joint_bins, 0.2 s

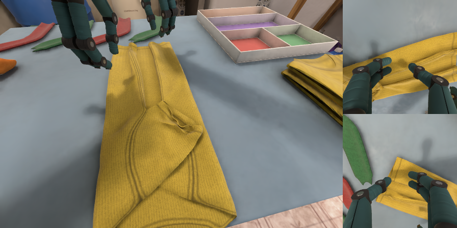R joints 96 23 -92 46 -76 76 11, 590 -60 68, 0 0 -100, -87 -49 0, 36, tips 0 -27 146, 12 26 147, -12 26 147. L joints 109 40 -107 98 -76 61 51, 440 64 81, -1 0 -100, 93 -36 -1, 36, tips 0 27 145, 12 -26 147, -12 -26 147. Torso joints 483. Base. Head -11 54. Camera 179 -15 208, 57 -12 -81, -20 -98 0

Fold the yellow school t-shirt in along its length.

128 128 126 128 128 128 148 73 128 128 128 128 128 128 128 128 128 123 121 130 104 135 133 123 73 128 128 128 128 128 128 128 128 128 128 128 128 128 128 128
